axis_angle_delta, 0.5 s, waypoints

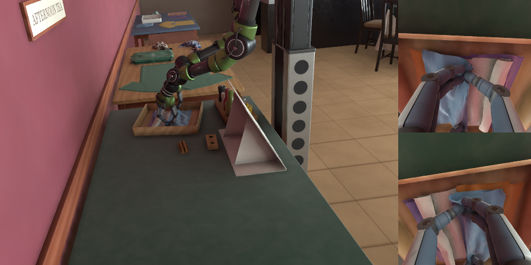R 430 -201 39, -3 0 -100, -97 24 3, 0, tips 0 -10 143, 12 3 146, -12 0 144. L 473 -19 37, -3 0 -100, 97 -24 -3, 0, tips 0 8 143, 12 -8 145, -12 -8 145. Base. Camera 465 1630 743, -7 -90 -42, -99 11 -7

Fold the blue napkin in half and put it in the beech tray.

right position: 0.8 -0.2 -0.2; gripper: 1.9; thumb: 0.0 -0.9 0.3; index: 0.0 1.5 0.1; middle: 0.0 1.7 0.3
left position: 0.9 -0.1 -0.1; gripper: 2.0; thumb: 0.0 1.1 0.2; index: 0.0 -1.1 0.2; middle: 0.0 -1.0 0.2
